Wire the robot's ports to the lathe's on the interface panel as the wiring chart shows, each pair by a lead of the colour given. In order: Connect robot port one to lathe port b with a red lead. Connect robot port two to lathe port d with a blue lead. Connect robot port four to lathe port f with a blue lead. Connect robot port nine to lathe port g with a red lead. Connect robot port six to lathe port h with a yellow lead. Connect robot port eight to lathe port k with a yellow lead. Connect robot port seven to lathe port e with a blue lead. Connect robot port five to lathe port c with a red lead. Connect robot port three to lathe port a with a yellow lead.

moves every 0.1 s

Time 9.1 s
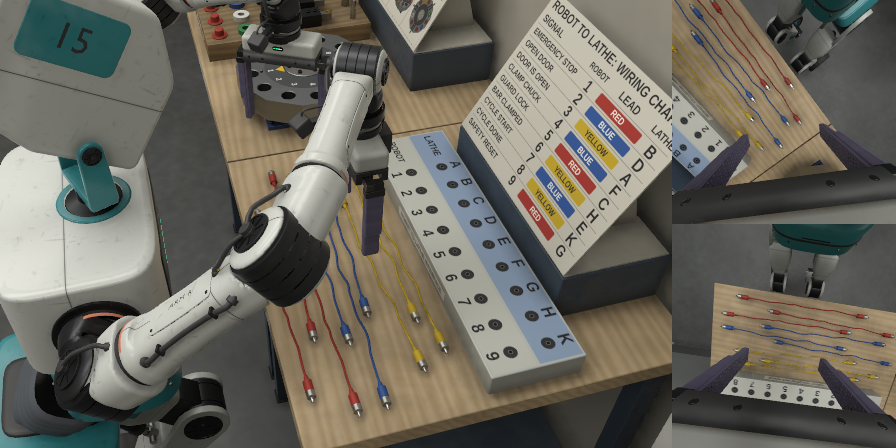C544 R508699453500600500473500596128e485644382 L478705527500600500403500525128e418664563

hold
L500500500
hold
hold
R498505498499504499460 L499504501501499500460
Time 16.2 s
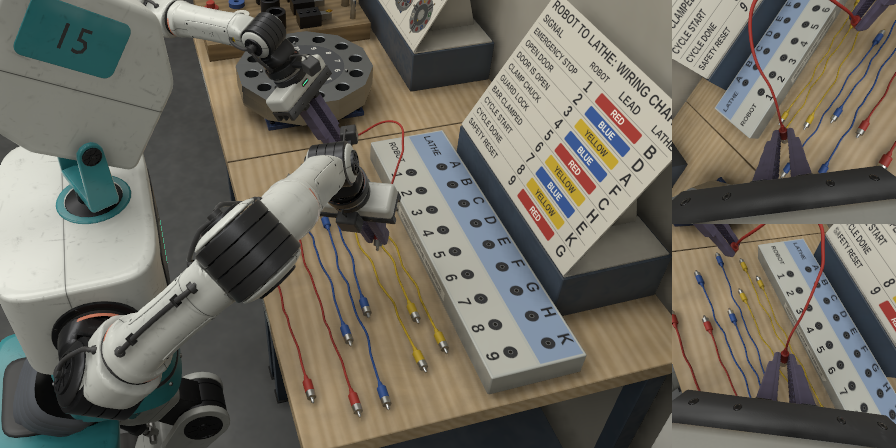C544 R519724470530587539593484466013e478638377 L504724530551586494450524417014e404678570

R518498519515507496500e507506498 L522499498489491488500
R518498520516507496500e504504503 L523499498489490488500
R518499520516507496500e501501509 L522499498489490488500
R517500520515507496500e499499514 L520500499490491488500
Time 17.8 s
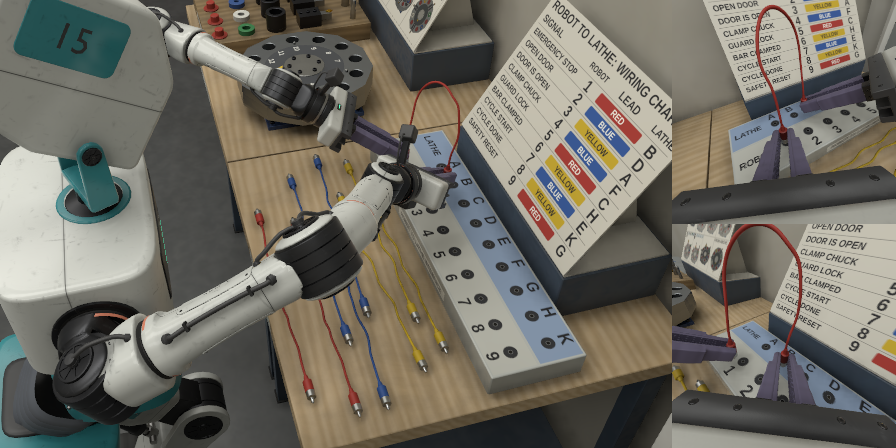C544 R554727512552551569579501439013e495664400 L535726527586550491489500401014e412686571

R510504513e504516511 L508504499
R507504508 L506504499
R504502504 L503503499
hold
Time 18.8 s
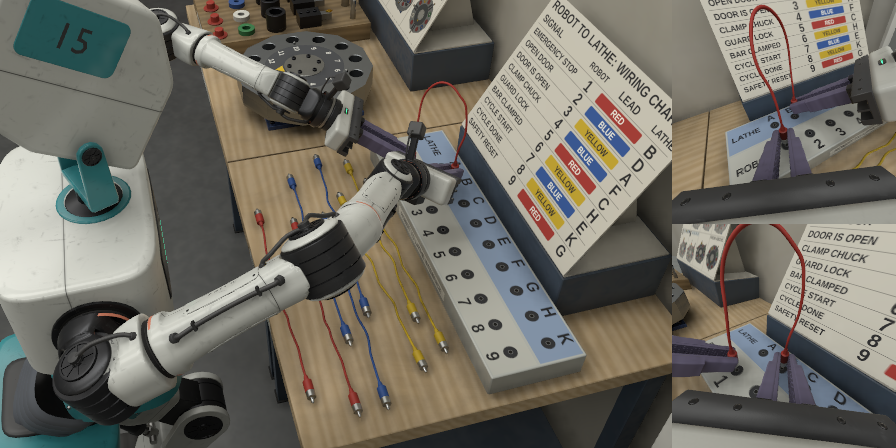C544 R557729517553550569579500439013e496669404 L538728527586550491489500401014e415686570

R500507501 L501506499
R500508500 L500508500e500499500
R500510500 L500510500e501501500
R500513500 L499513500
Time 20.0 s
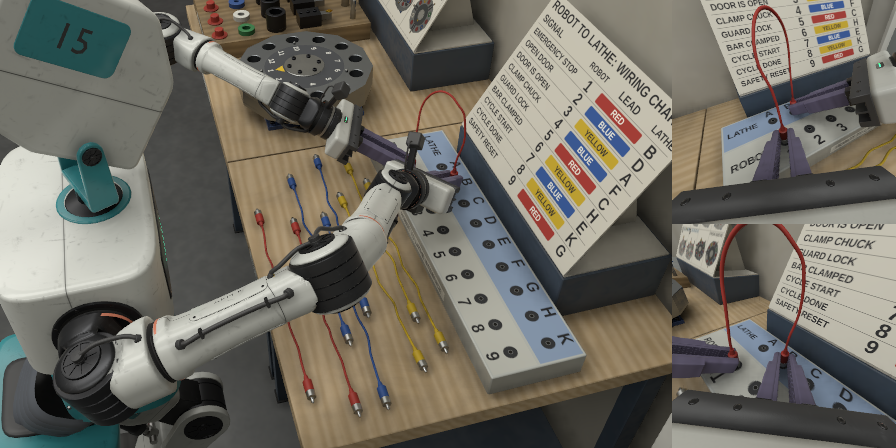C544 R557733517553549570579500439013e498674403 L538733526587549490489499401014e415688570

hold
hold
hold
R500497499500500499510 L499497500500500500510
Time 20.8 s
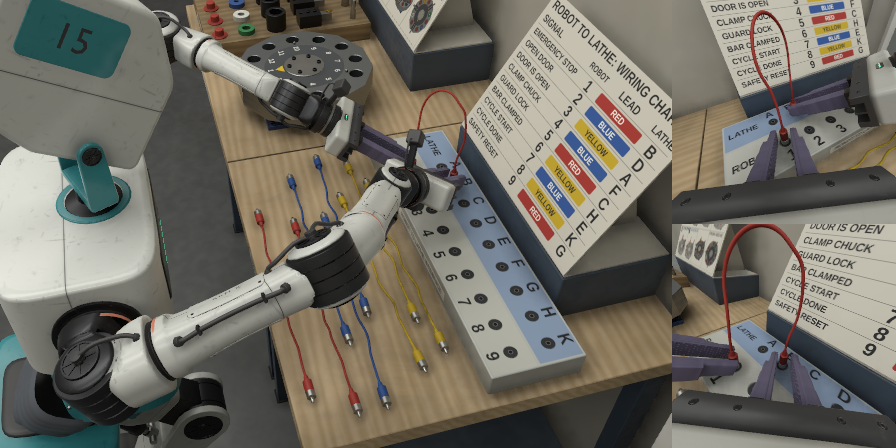C544 R557732517553549569579499439023e498673404 L538731526586549490489499401024e415688570

R499501500
R498500499 L498500501
R495495495 L494495501
R492489489 L490490501
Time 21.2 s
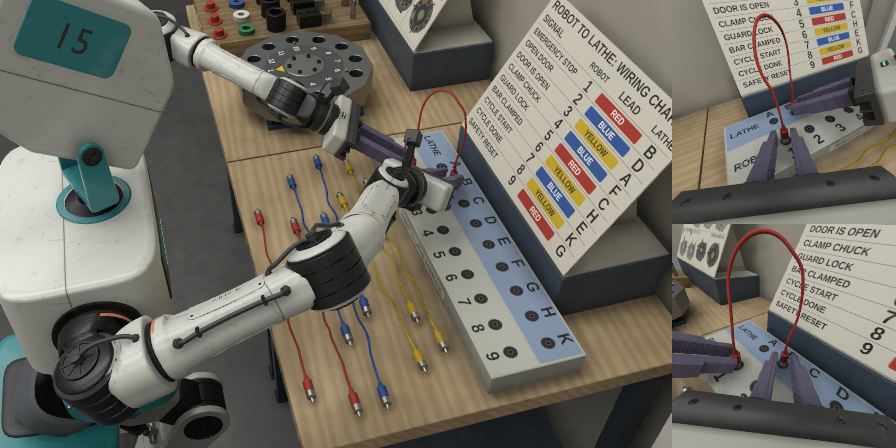C544 R556730515553549569579500439023e498672402 L536730527586550490489499401024e414688571

R487487482 L487487501
R482488477 L485488502
R479490474e500486470 L485490502e485496502
R477493471e499487468 L486493502
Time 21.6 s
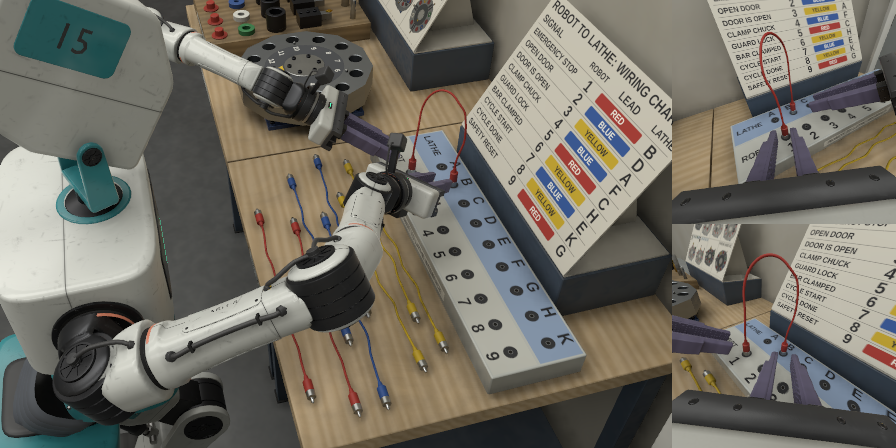C544 R547725505553549569579499439023e499667390 L530725528586549490489499401024e407686572

R475496468e499491465 L487496501
R475498466497499501500 L487498500502501502500
R477499464493497502500 L486498500505504506500
R480500465488495503500 L486498499508507509500
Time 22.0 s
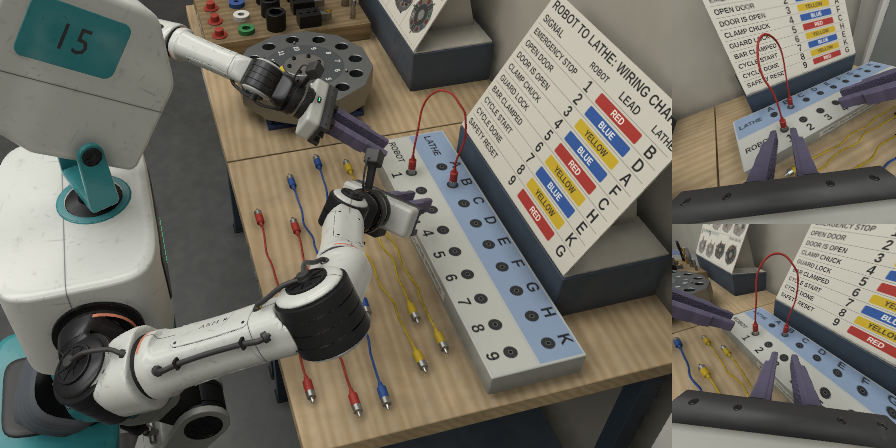C544 R537724489551554567581497442023e497661376 L524724528583555489485504401024e403686572

R483500468485494504500e476462489 L487499498510508511500
R487499471485494504500e481473489 L487500497510509512500
R489500471485494504500e489488485 L486500495510510512500
R490501470484493504500e493496485 L487499494510509512500
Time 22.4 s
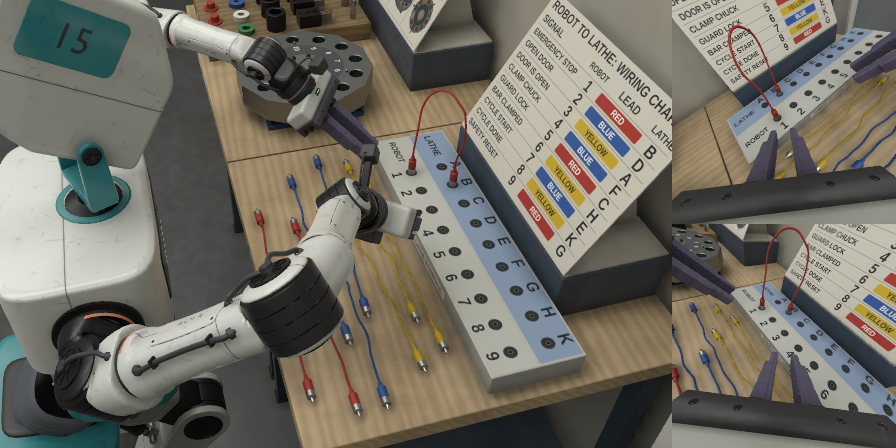C544 R531724476542570558587489451023e489650369 L517724526570570488470515406024e404681571

R491501471484493504500 L487500493511509512500
R492501471484493504500 L487501493511509512500
R493502470484493504500 L488501492510509512500
R494502469484494503500 L489501491510509512500
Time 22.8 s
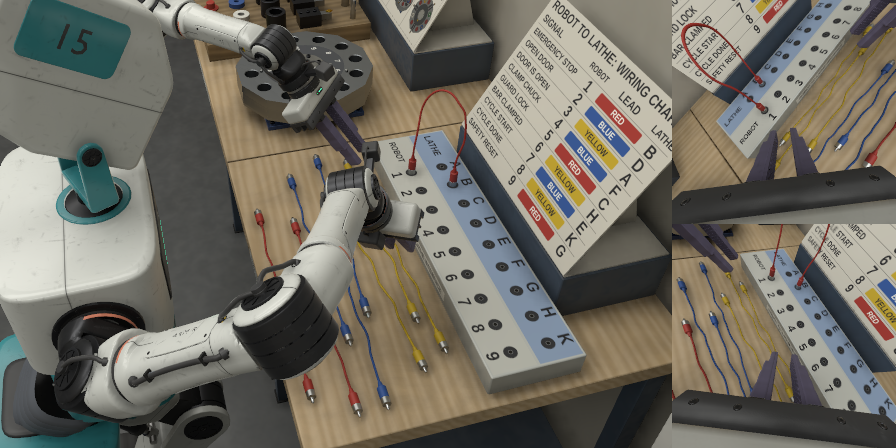C544 R528724463532584543592483464023e488650363 L512724523555583492453522414024e411675568

R494503470484494503500 L490502491511509512500
R494503470485494504500 L490503491511509511500e520481487
R494503470485493504500 L490503491510509511500
R495503470484493503500 L490503490510509512500
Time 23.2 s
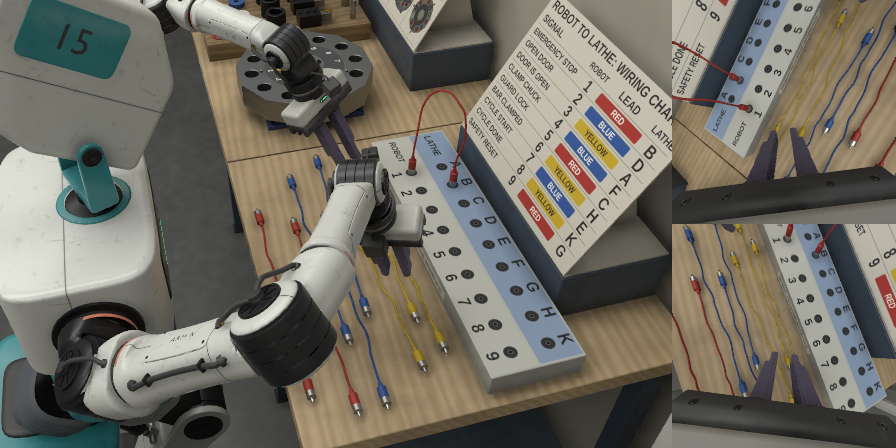C544 R525725449524594525596481478023e487650361 L507725518539592500438526426024e419667563

R495503471484494503500 L492503490510509512500
R495503471485494504500e498495505 L492503490511509512500
R496503470485494503500 L492503490511509512500
R496503470485494503500 L492503490510508512500
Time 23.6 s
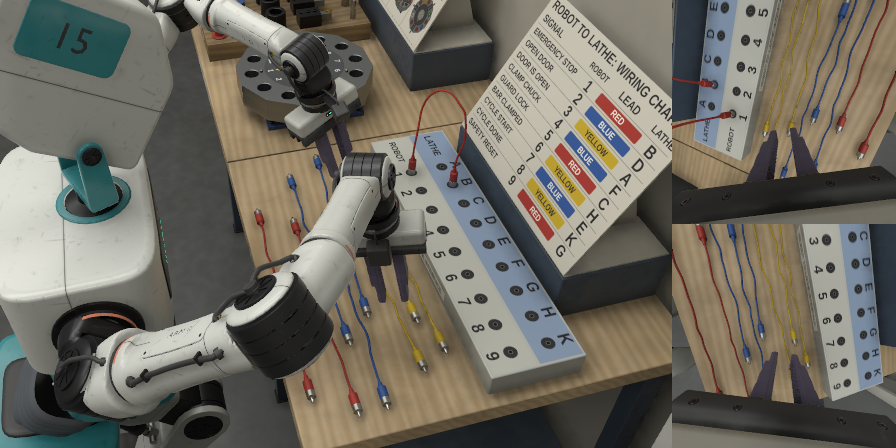C544 R523726436518598505598482492023e486648363 L504726514521597511424524440024e430661555

R496504471484494503500 L492504490510508511500
R496505471484494503500 L493505489510509511500
R495505471484494503500 L493505489510509512500
R496505471485494504500 L492505490511509512500
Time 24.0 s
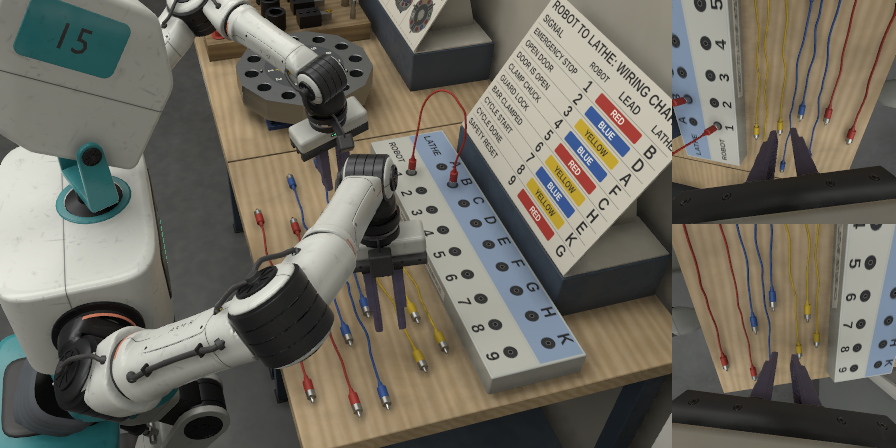C544 R521728423514598483599487505023e486648365 L500728509506597525413517454024e440658545

R496506471485493504500 L492506490511509511500
R496508472485493503500e500498509 L493508489510509511500
R496510473484494503500 L494510490510509512500
R497511476485494503500 L494512491510508511500
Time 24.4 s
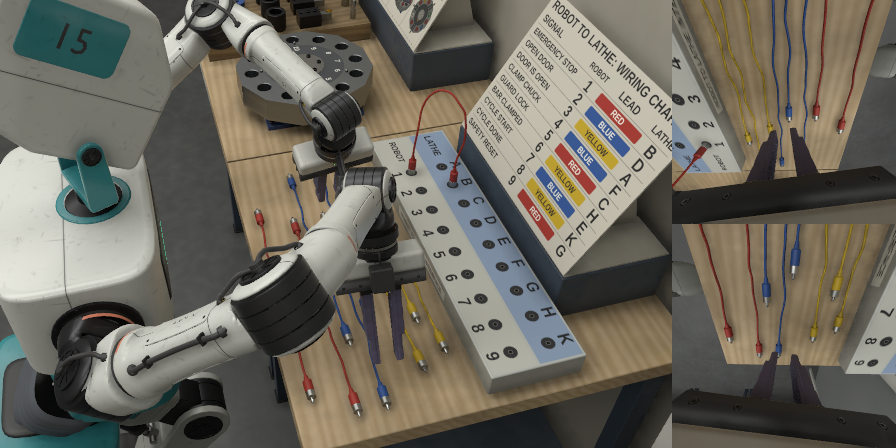C544 R519732411512592462598495517023e487648368 L497732505494592540405507469024e450657534

R497513480488495503500 L495513492508507509500
R498514486491496502500 L497514495506506507500
R499514492494498501500 L499514497504504505500
R499510496497499500500 L499511499502502502500
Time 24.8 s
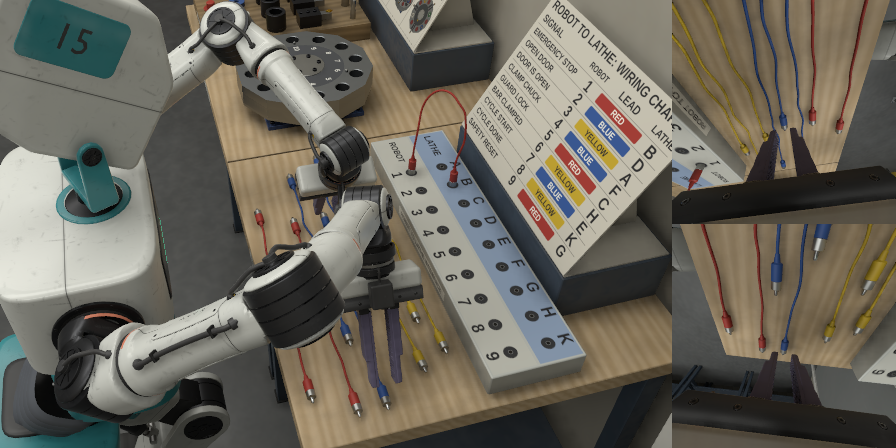C544 R519738405512587452597500523023e489650372 L496738502488587548403500477024e457660526

hold
R500501500 L499500500500500500500
R501501500500500500500
hold
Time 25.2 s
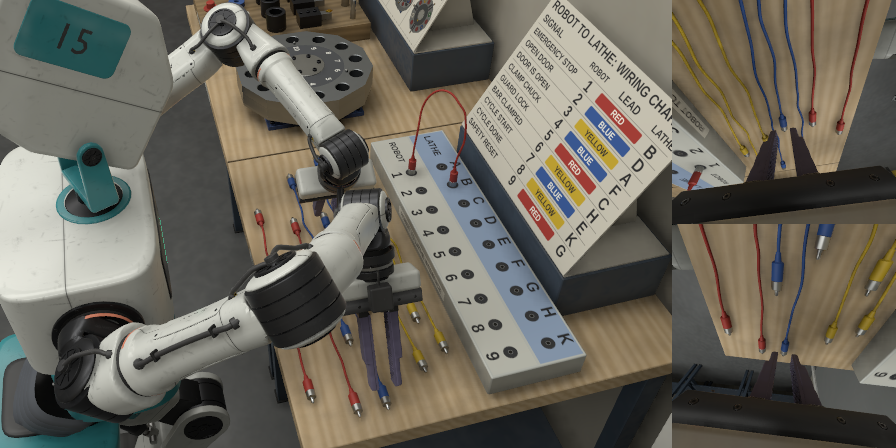C544 R519739405512587451597500523023e490650372 L496739502488587548403500477024e457661526

hold
hold
R500505500 L500506500e501499498
R500511499e506508499 L500511500
R500514499e509514496 L500514499
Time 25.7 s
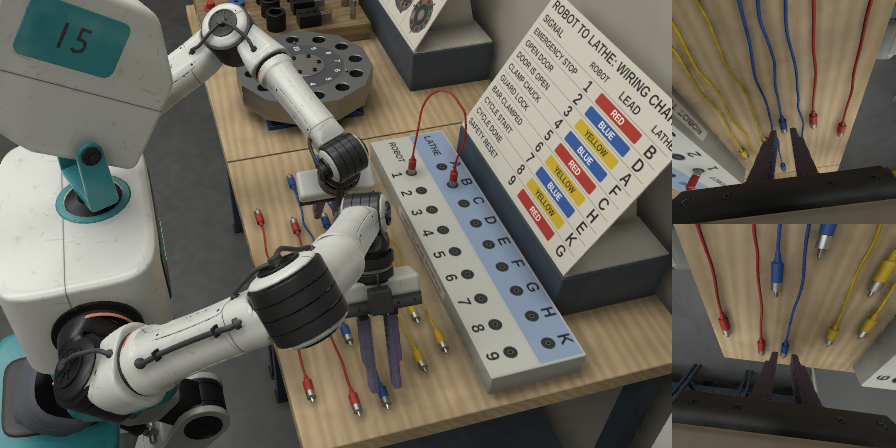C544 R519741405512586451597500523023e491652372 L496741502488587548403500477024e458661525

R500513500e508513498 L500514499
R500510500e504507501 L500510500
R500507500 L500506501
L500503500
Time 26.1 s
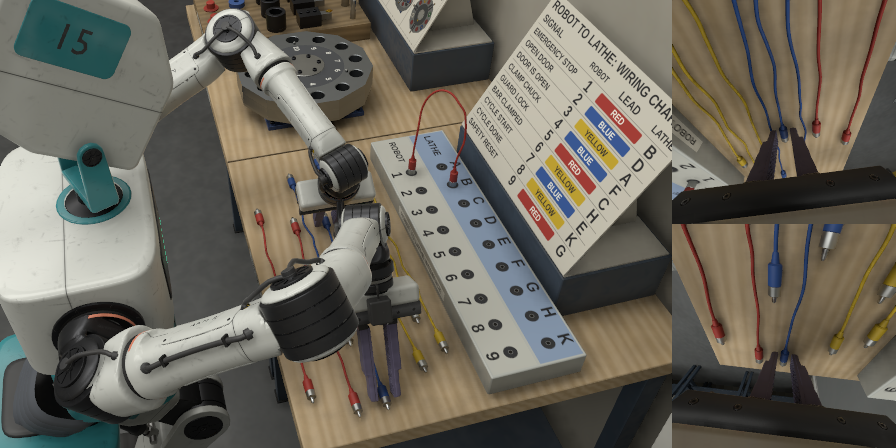C544 R519746405512586451597500523023e493656372 L496745502489587548403500477024e459663525

L500502500
hold
hold
R500500500500500501476 L500502500500499500477
hold
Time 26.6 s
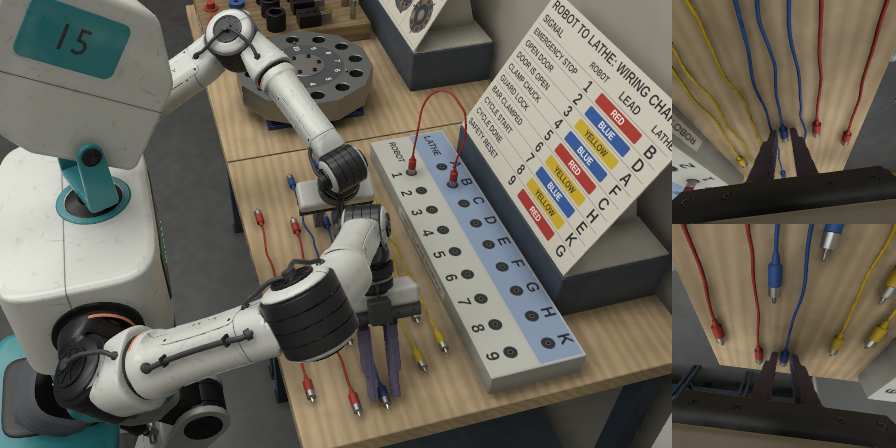C544 R519746405511587451597500523023e493656372 L496746502489587549403501476023e459663525

R500500500500500500500
hold
hold
hold
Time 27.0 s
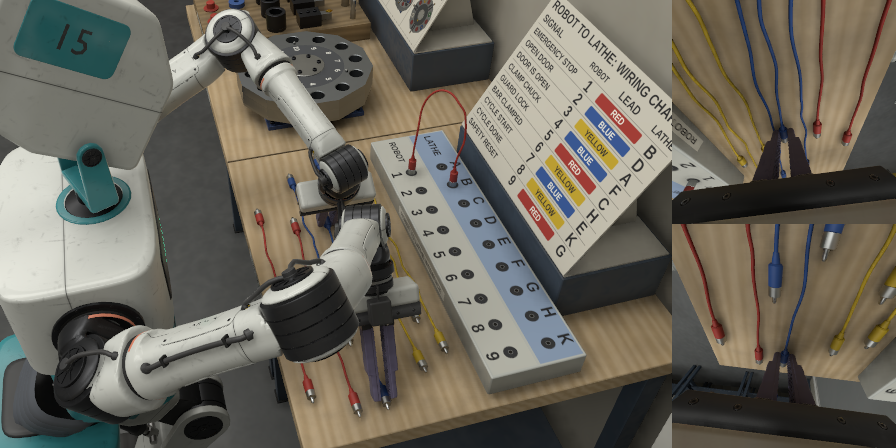C544 R519746405511587451597500523013e493656372 L496746502489587549403501476014e459663525

R500495502501500500500 L499497500
R500486504502501499500 L500488498498499499500
R501478508506503498500 L502479498495497496500
R502474512511505498500 L504473499491494492500
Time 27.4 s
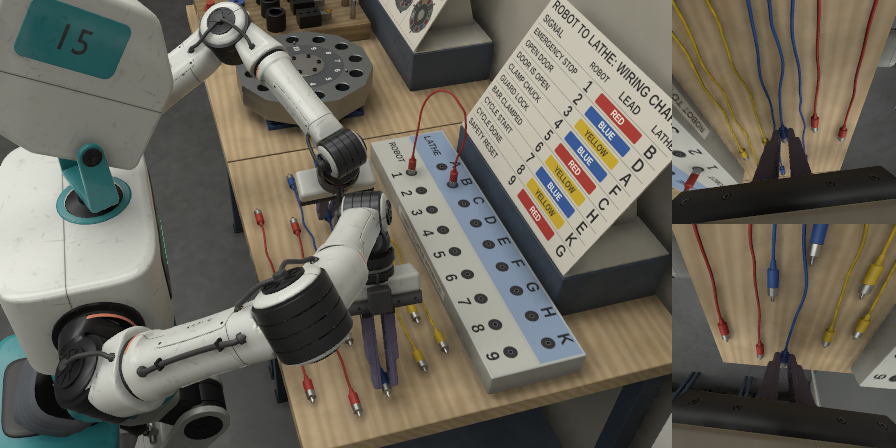C544 R519739407512590457598497520013e491653370 L497739502491590543404504473014e457661527

R503475515515507497500 L506475501489492489500
R504480517516508497500 L507480503488491488500
R506485518516507497500 L508484505488491489500
R507488519516507497500 L509487506488491489500
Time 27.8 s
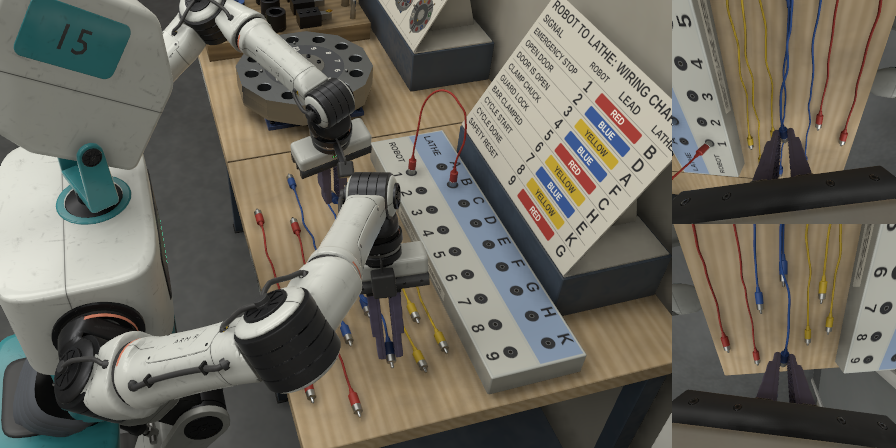C544 R521731415512597479599489507013e488652361 L500730503503597526410514459014e447658538

R508490520517507496500e495500484 L510490507488491488500
R508492521517507496500e495500485 L510492508488492488500
R509493522516507496500 L510493509488492488500
R510495523516507496500 L511495509488491488500
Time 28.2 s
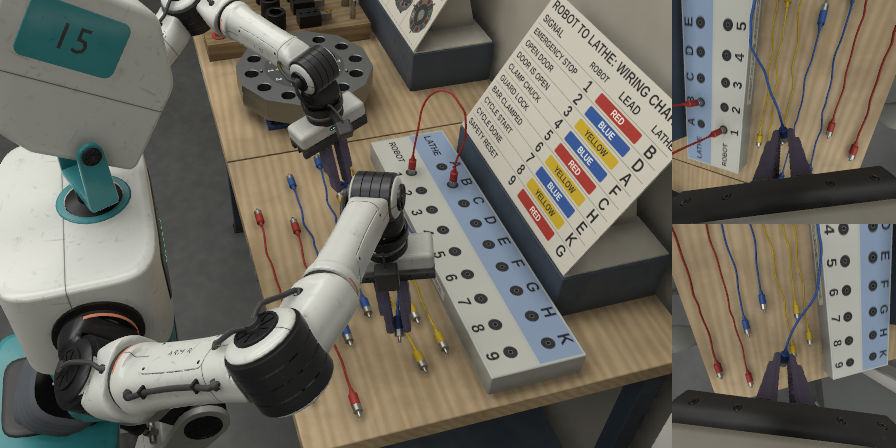C544 R525727425517598502598483492013e486652354 L504727507519598509420521444014e437660550

R509496523517507497500 L512496509488491488500
R509496522517507497500 L512496509488492488500
R510496523516507496500 L512496509488492488500e476511519
R510496524516507496500 L512497509488491489500
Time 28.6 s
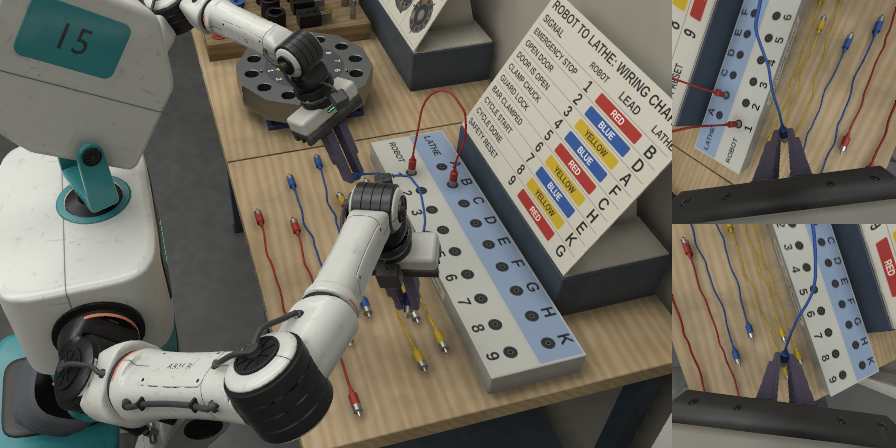C544 R529725435524594524596482477013e486655349 L510725511537593495432523430014e427665559

R510496523517507496500 L512497509488491489500
R511497523517507496500 L513497508488492488500
R511498523517507496500 L514497507488492488500
R511499523516507497500 L514498506488491488500
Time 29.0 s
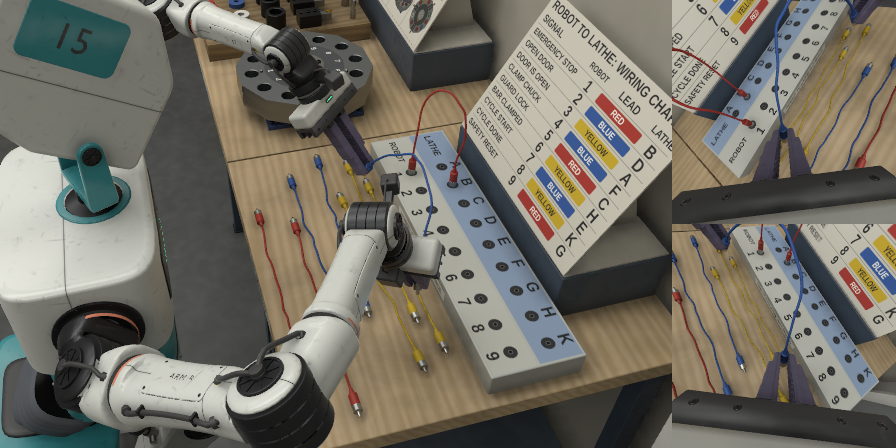C544 R534724445533584544591484462013e487659346 L516724515554583484447519418014e418672566

R512499523516507496500 L515499506488491488500
R512499523517507496500e502504499 L515500505488491488500
R512500522517507496500 L515500503488492488500
R513501522516507496500 L515501502488492488500
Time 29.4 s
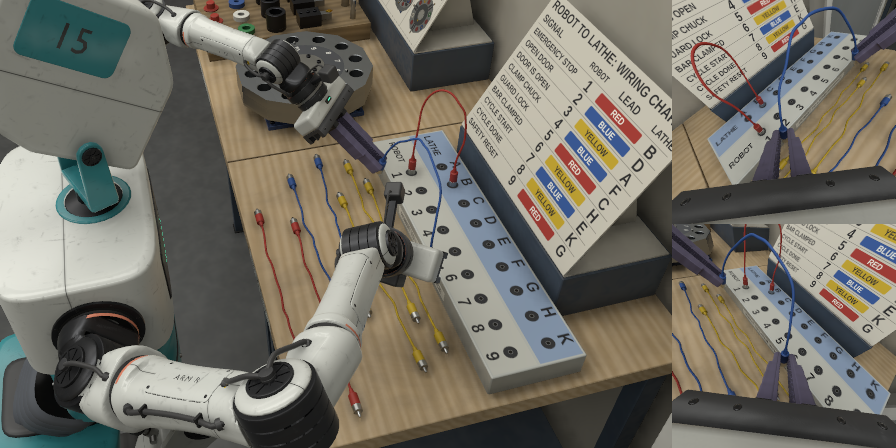C544 R539724455543569559586490449013e488661346 L523724516570568479461512409014e412679569

R514501523516507496500 L515501501488491488500
R515501525517507497500 L515501500488491488500
R518501528515506497500 L515501498490493489500
R523501531510504498500 L517502497493495493500
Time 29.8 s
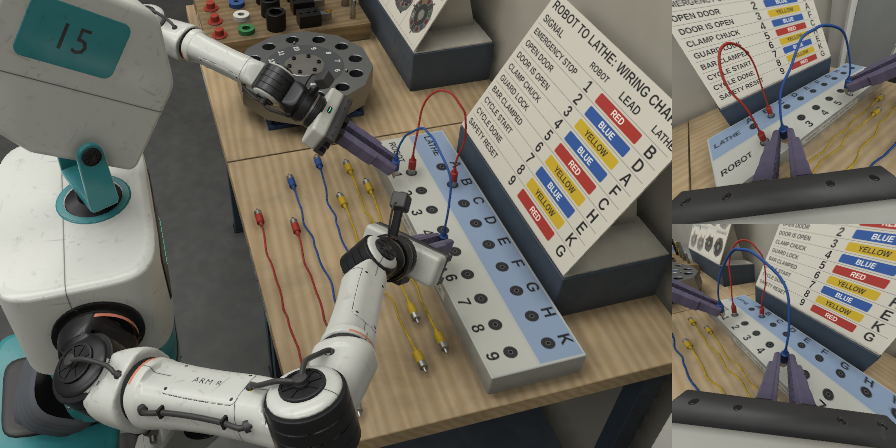C544 R547725467551553568580499440013e494670349 L529725516583552478473502404014e410685571

R526501533505503499500e516510531 L517502497496497496500e513500497
R525501532502501499500e512502535 L516502497
R524502529e509500534 L514502497
R523503527 L514503497
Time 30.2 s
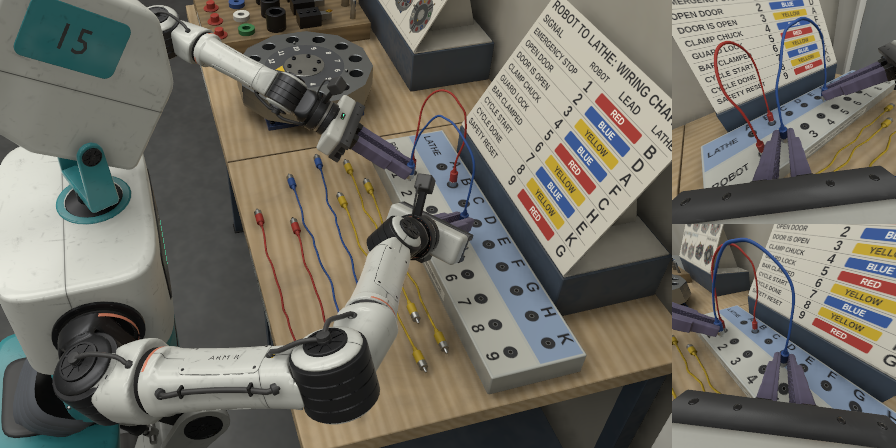C544 R557726481552550569580501440013e500672364 L536726514584549478475500403014e416685570

R520503524 L513503497
R516504519 L510505497
R511504513 L508505498
R507504507 L506503499
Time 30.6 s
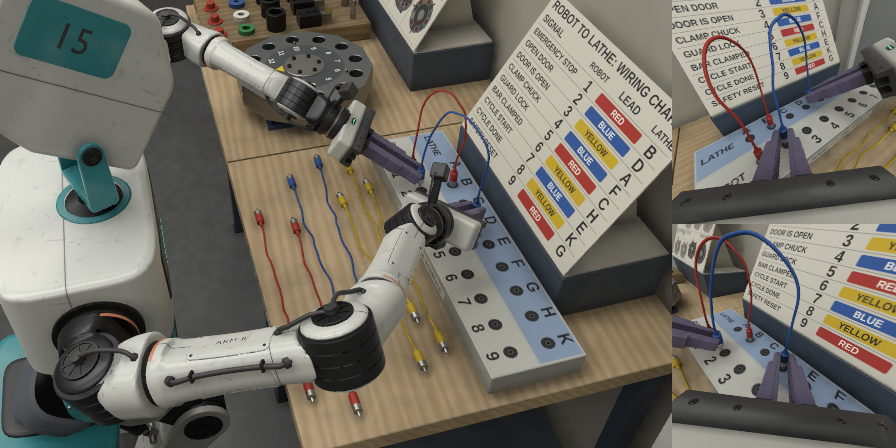C544 R563728489552550569579500439013e502673375 L541728513584549478475500403014e421685568

R504503503 L503502499
hold
R500499501
hold
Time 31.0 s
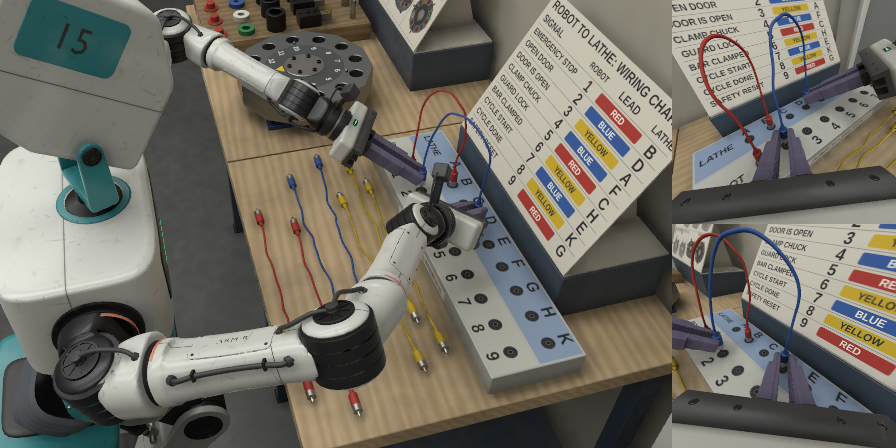C544 R564728490552550569579500439013e502674376 L541728513584549478475500403014e422685568

hold
hold
R501502500 L500502500
R501505501 L500504500
R500507501500500499500 L500506499499500499500
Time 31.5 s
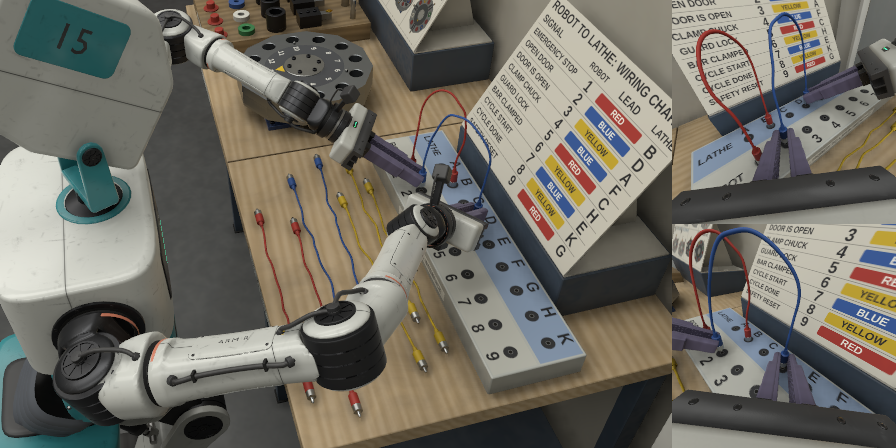C544 R564730490553550569579500439013e502675376 L541729513584549478475500403014e422686568

R500508500 L500508499
R500510499 L500510500500500500500
R499514500 L500513500
R500516500e501505502 L500517500
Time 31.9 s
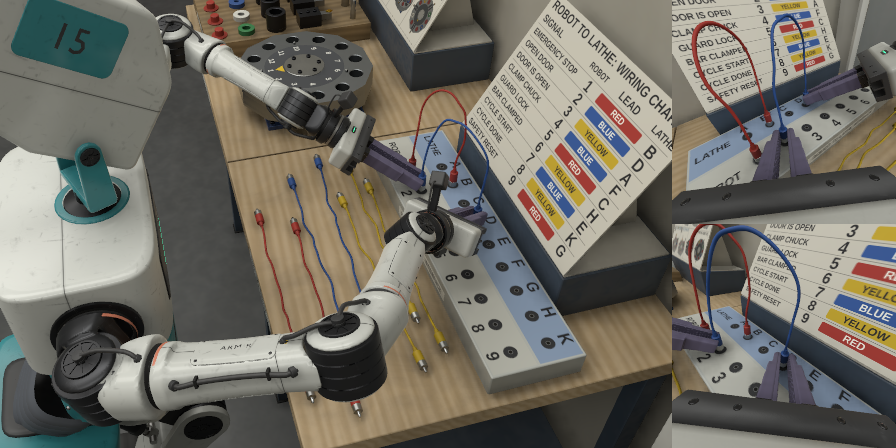C544 R564732490554548569579499439013e503679375 L541731513586547478475500403014e422688568

R500519500 L500519500
R500519500 L500519500
R500517500 L500516500
R500508500 L500509500
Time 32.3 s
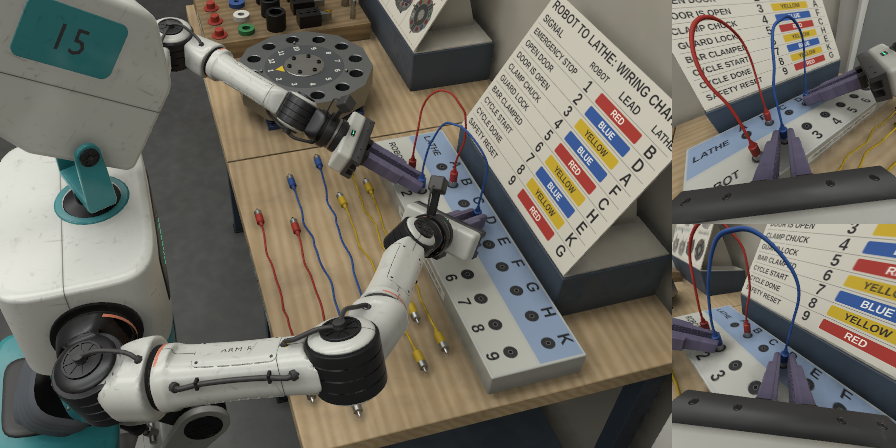C544 R564733490554547570579499439013e504681375 L541733513586546478475500403014e421690569

R500503500 L500504500
R500500500 L500501500
R500498500 L499498500e502492498
hold
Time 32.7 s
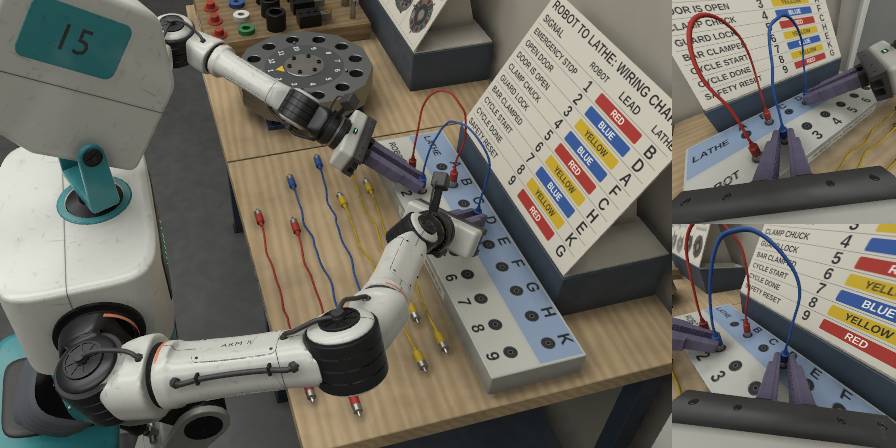C544 R564733490553550569579500439013e503678376 L541733513584549478475500403014e422688568

hold
R499497500500500500510 L499498500500500500510
hold
hold
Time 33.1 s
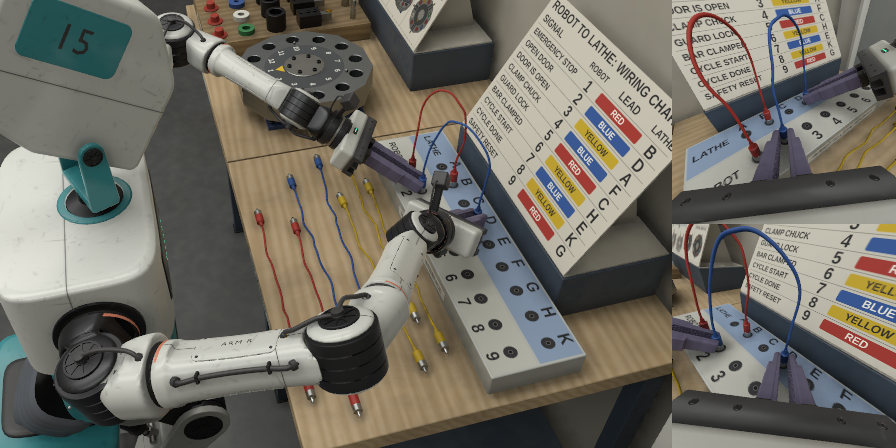C544 R564733490553550568579500439013e503677376 L541732513584549478475500403021e422687568

hold
hold
R501502499
R500501499 L500500501
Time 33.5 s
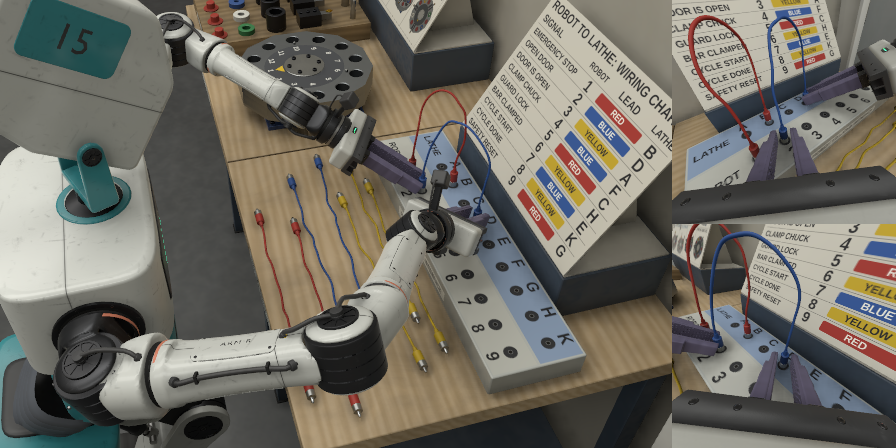C544 R564732490553550569579500439023e503677376 L541732513584549478475500403024e422687568

R497496496 L497496501
R494491492 L493492502
R489488485 L489488503
R484488479 L486487503
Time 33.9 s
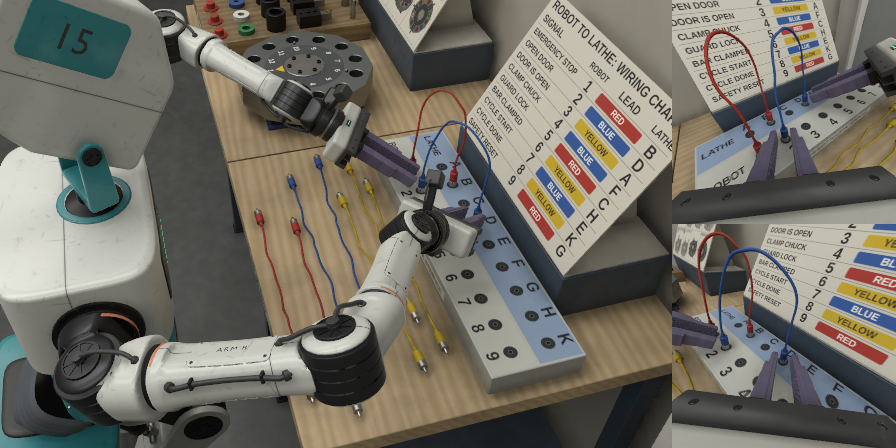C544 R561728485553550569579500439023e502675371 L538728514585549478475500403024e419686569

R480489474e492490470 L485489504
R477491471e490491467 L485492504
R475495469e489496465 L485495504
R474498468498499501500 L486497504501501501500
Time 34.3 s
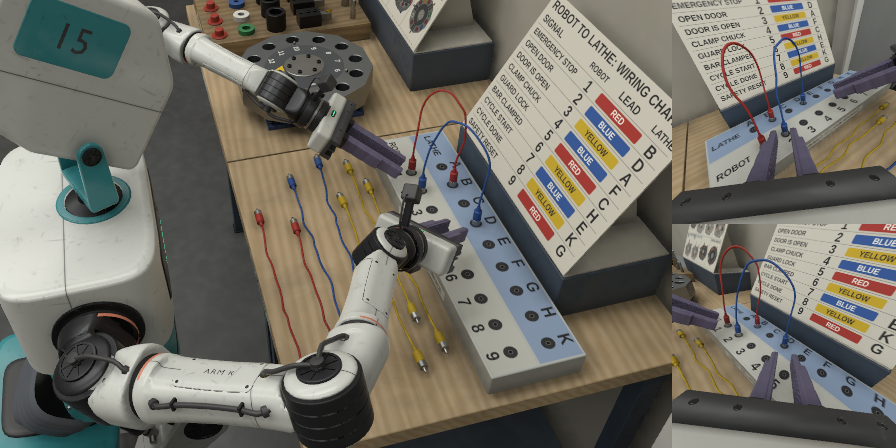C544 R550724472553550569579499439023e498673356 L531725516584549478475500403024e411686571

R475498470493497502500 L485498506506504505500
R478499473487495503500 L484499507510507509500
R482500479484494504500e484469497 L486499506511508511500
R485500484484493504500e490480501 L487499506511508512500
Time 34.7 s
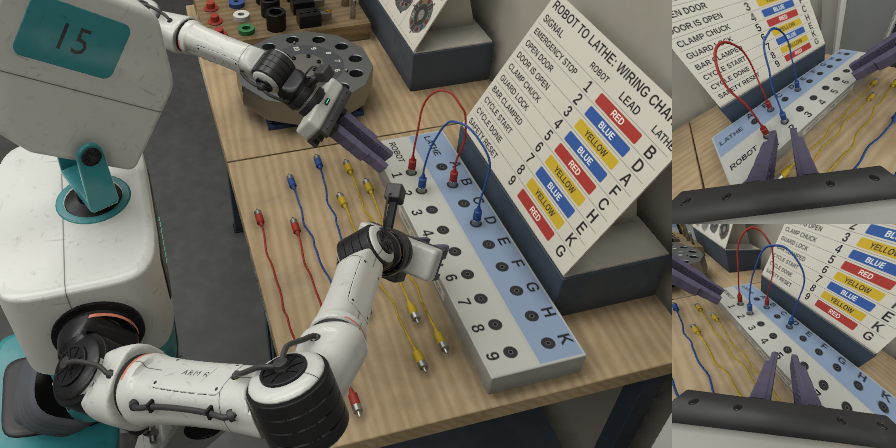C544 R541724461546564562584492446023e491663349 L524724519575563478465509407024e408682571

R486501486484493504500e494486504 L486499507512509512500
R486500488484493504500 L484499508512509512500
R486499490483493504500 L483500509512509512500
R487500492483493504500 L483500509512509512500
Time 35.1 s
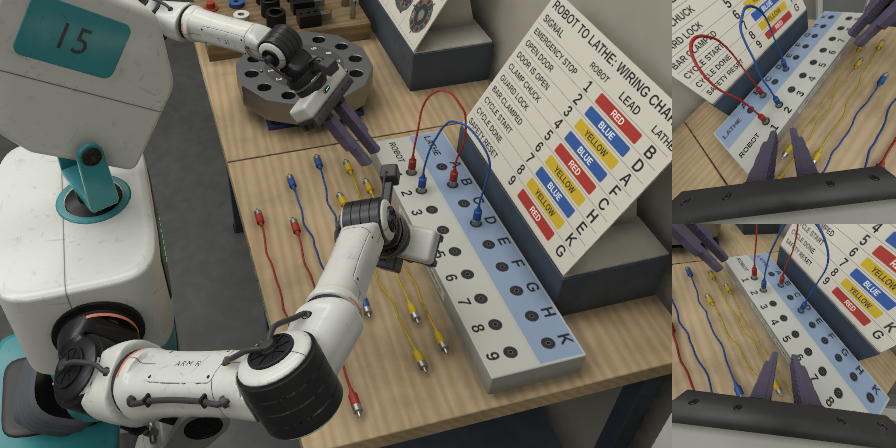C544 R535723456536580548590485458023e489658351 L517724522559579482450518415024e410677569

R487501493484493504500 L484500510512508511500
R488502493484494504500 L484502512512508511500e509486493
R488502495484494504500 L485503512512508512500
R488503496484493503500 L485503513512508512500
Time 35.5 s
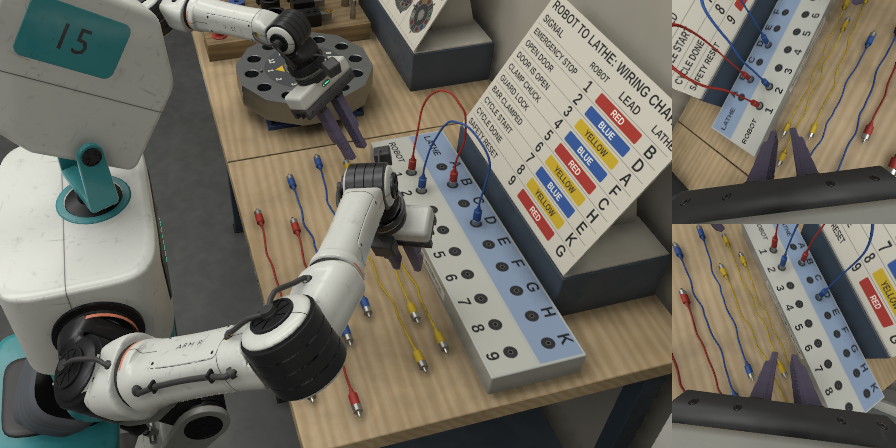C544 R529724453526592530594482472023e490654360 L510724528542590491436522426024e413672567

R488504496485493503500 L485503513512508512500
R488504496485494504500 L486503513512509511500
R488504496484494504500 L487504513512509511500
R488504497484493503500 L487505513512508512500
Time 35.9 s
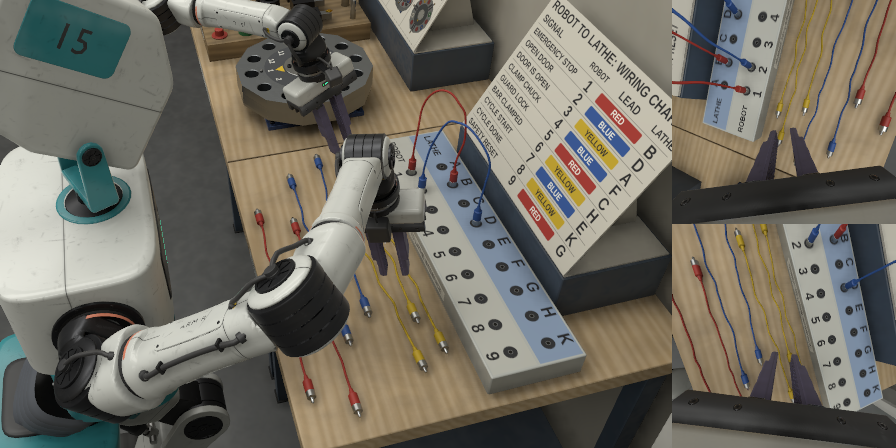C544 R524726451519598510597482486023e490652371 L504726533526597503423522440024e418668564

R488504498484493503500 L488504513512508512500
R489505498484493504500 L488504513512508511500
R489506498484494504500 L488506514512508511500
R489506498485494503500 L488506514513508512500
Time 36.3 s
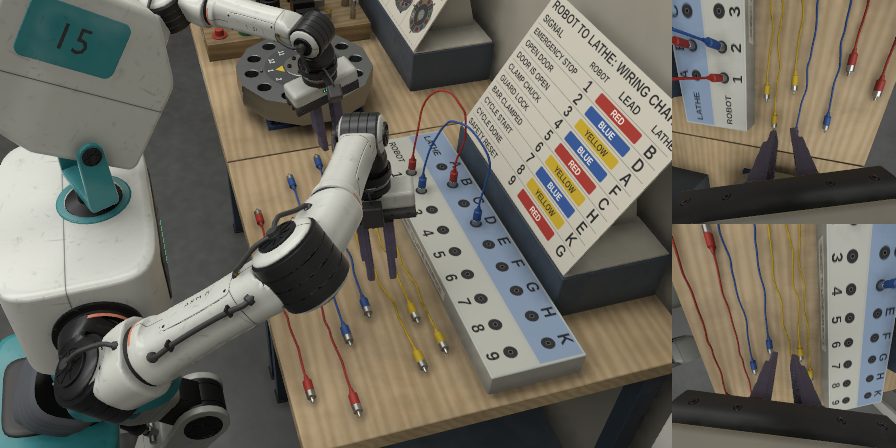C544 R519728450514598488599486501023e491651385 L498728539510598519413517455024e424665561

R490507498485493503500e496501533 L489507512512509512500e513492489
R491509498484493503500 L490508511512509511500
R491510498484494503500 L490510511512508511500
R492512499485494503500 L491512510512508511500
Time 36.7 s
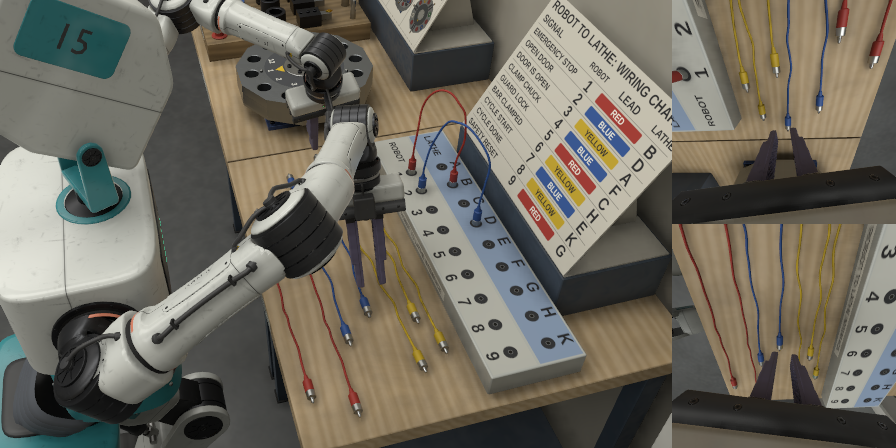C544 R514732450511593466599493513023e489653400 L493732544496593536405508469024e430662556

R494513499486494503500 L493512508511507510500
R496512499488495503500 L495513505509506508500
R497512499492496502500 L497513503506505506500
R499512500495498501500 L499511501504503504500
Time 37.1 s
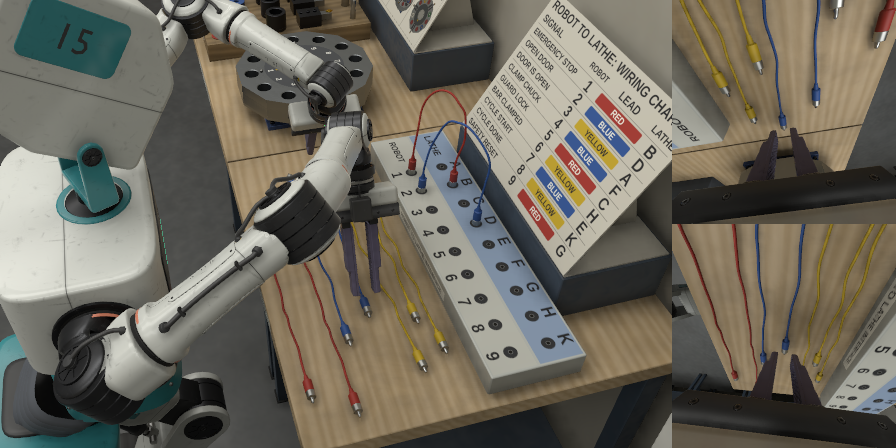C544 R513738449511587452598500521023e488659410 L492738546490587548402500478024e435663553

R500507500498499500500 L500507500
hold
hold
R500500501500500500500
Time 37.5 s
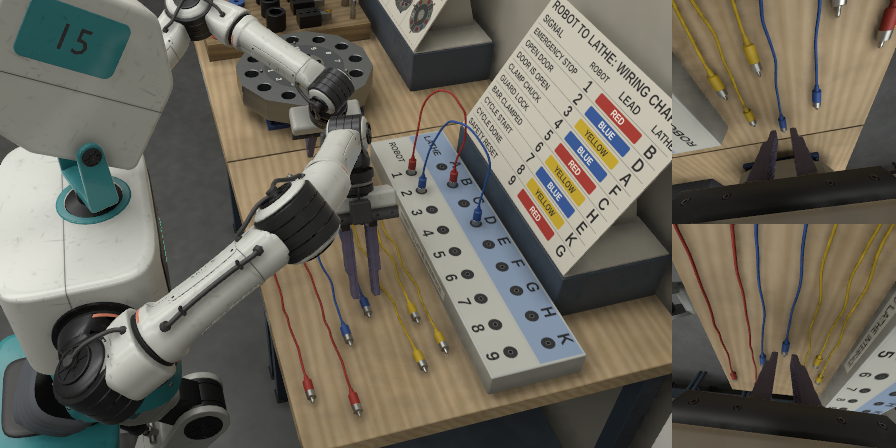C544 R513739449511587451598500521023e489660412 L492739546489587549402500478024e437664552

L500500500
R499500500
hold
hold
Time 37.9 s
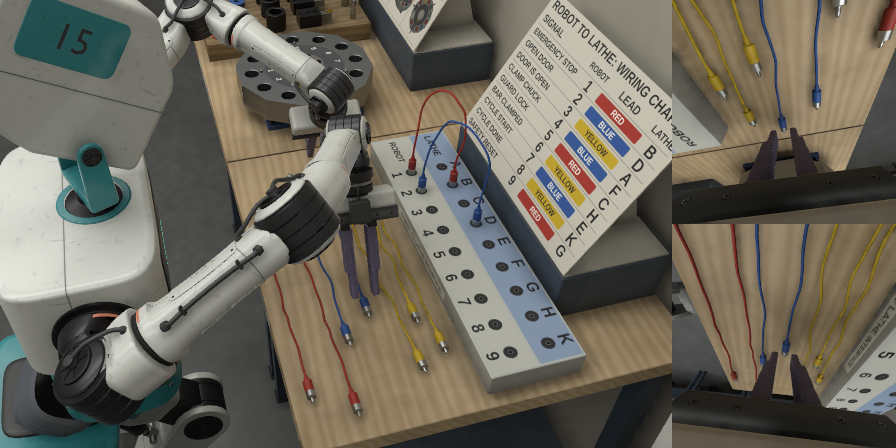C544 R513739449511587451598500521023e488660412 L492739546489587549402500478024e437664552

R501505499500499500500 L500505501
R502510498500498500500 L500510502
R502514498500498500500 L500513501
R501514499 L500514500
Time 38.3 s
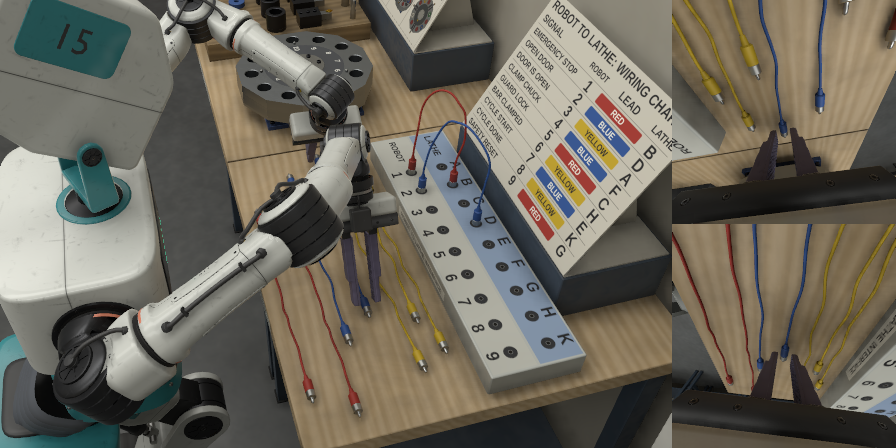C544 R513743449512587451597500524023e489662412 L492743547489587549402500478024e437665553

R500511500 L500511500
R500507500 L500507500
L500503500
hold
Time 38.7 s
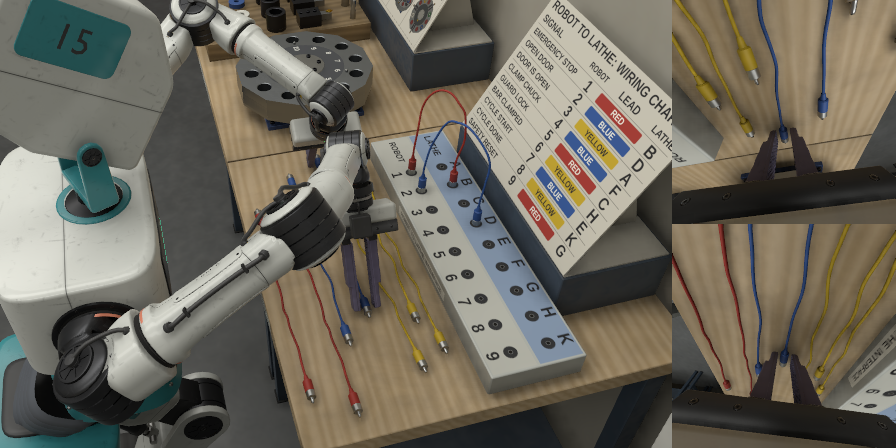C544 R513746449512587451597500524023e490663412 L492746547489587549402500478024e438667553

hold
R500500500500500500476 L500500500500501500477
hold
L500500500500500500500
hold
